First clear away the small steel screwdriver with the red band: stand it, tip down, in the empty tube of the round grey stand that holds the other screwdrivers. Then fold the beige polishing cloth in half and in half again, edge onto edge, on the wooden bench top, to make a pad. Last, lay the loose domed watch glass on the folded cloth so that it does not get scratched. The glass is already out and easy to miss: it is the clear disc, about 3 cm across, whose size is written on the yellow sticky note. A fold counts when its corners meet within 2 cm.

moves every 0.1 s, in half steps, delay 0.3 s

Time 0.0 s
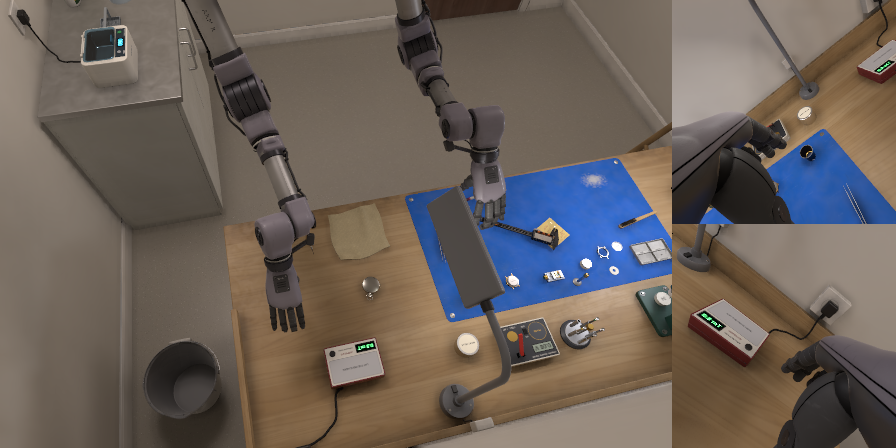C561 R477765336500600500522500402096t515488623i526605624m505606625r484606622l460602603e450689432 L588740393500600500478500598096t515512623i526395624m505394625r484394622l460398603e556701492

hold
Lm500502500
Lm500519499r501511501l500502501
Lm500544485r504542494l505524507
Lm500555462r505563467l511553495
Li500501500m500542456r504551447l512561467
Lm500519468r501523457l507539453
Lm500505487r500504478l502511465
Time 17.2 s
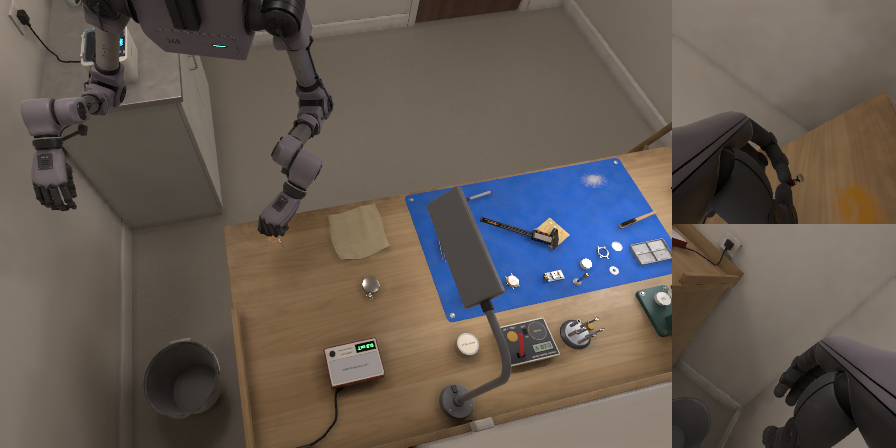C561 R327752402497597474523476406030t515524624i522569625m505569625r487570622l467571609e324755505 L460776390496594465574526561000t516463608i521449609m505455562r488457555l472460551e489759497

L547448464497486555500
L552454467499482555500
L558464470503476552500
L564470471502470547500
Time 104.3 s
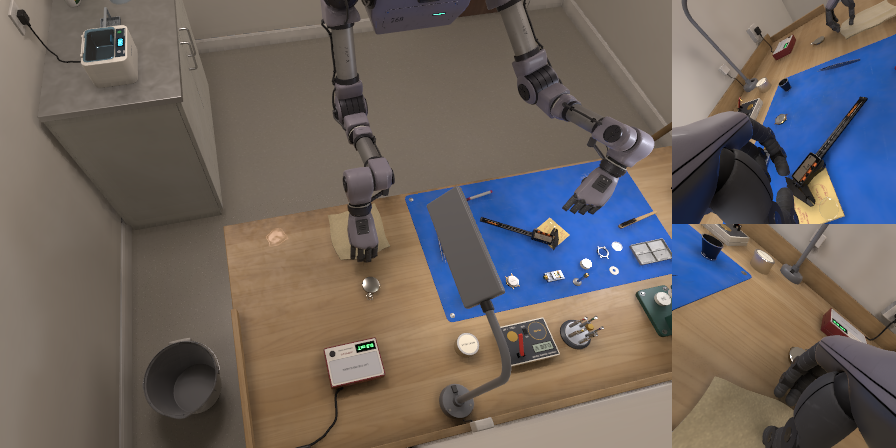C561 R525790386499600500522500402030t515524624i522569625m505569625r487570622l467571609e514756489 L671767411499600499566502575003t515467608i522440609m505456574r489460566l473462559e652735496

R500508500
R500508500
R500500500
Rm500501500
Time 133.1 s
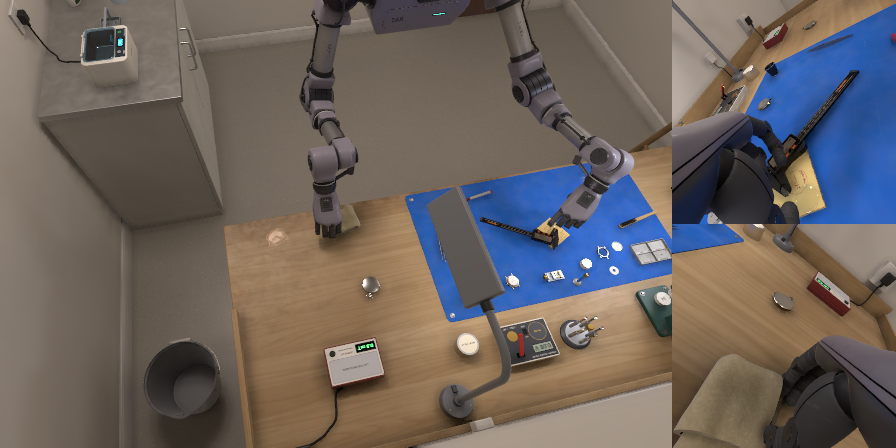C561 R501791406499600507518507402028t515525624i522568625m505569625r487569622l467569610e488759504 L670785410499600499567502575022t515480608i523428609m505456574r489460566l473462559e648737496

hold
Rt500498500i500504500m500502500r500502500l499503500
Rt500493500i501508500m500506500r499506500l499506500
Rt500492500i501509500
Rt500492501i501508501
Ri500505501
Rt500497500i500500501
R499502502i500497500
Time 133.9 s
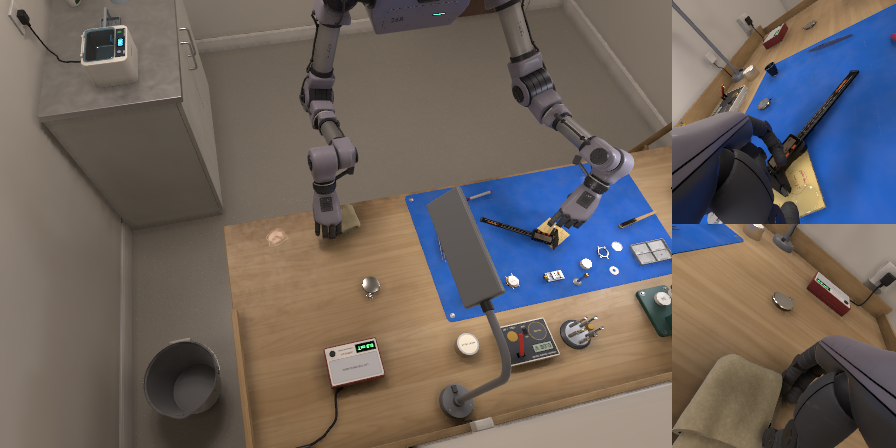C561 R501791406499600507518507402038t515521624i523574625m505573625r487573622l466574610e487759504 L670785410499600499567502575022t515480608i523428609m505456574r489460566l473462559e648737496

hold
Rt500501500r500499500
Rt501507499i500497499m500499500r500496500l501497500
Rt501512499i500495499m500498500r500495500l501496500
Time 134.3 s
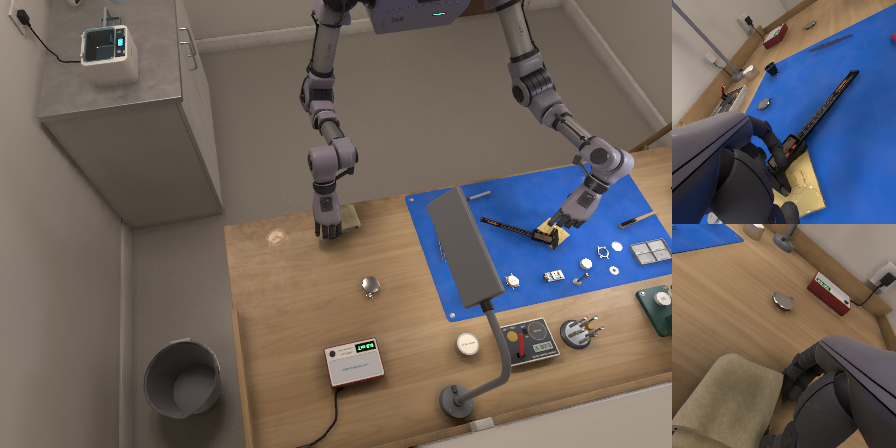C561 R501791406499600507518507402045t515516625i523577626m505575625r487575622l466575610e487759504 L670785410499600499567502575022t515480608i523428609m505456574r489460566l473462559e648737496

Ri500495499l501496500
Rm500498500r500497500l501497500
Rt500501500i500498500m500498500r500497500l501496500
Rm500498500r500497500
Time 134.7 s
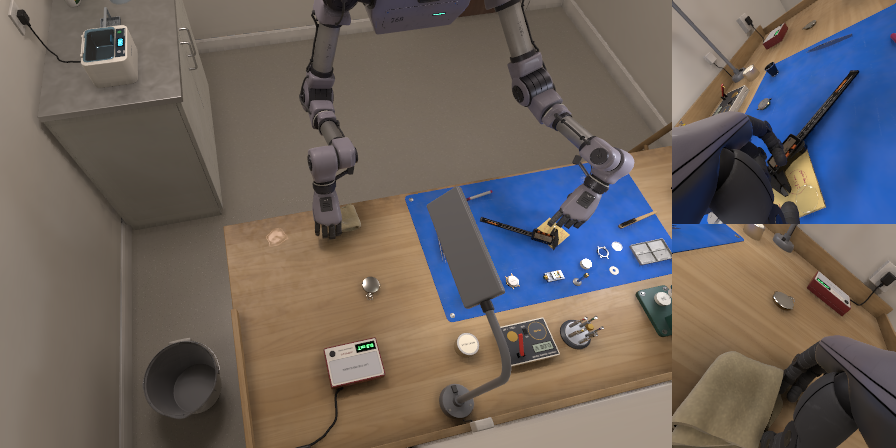C561 R501791406499600507518507402037t515522624i523573625m505574625r487571622l467572610e487759504 L670785410499600499567502575022t515480608i523428609m505456574r489460566l473462559e648737496

Rt500498500m500498500r500497500l501497500
R498494499
R494486499
R490478497t500498500
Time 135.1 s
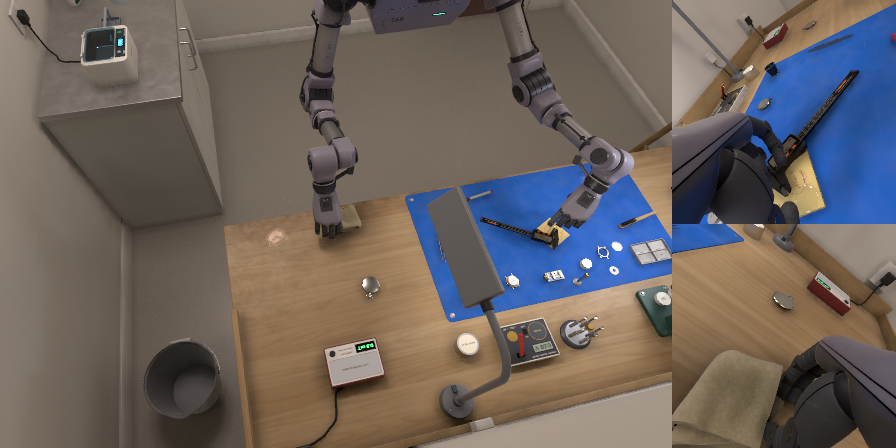C561 R501791406499600507518507402029t516527624i523570625m505571625r487568622l468568610e487759504 L670785410499600499567502575022t515480608i523428609m505456574r489460566l473462559e648737496

R488474498
R487466495499494502500t499497501i500502501m500502501r500502500l499503500
R487458495497488501500t500495501i500505501m500505501r499508500l498508500
R490460492497482498500m500504500r499508500l498508500
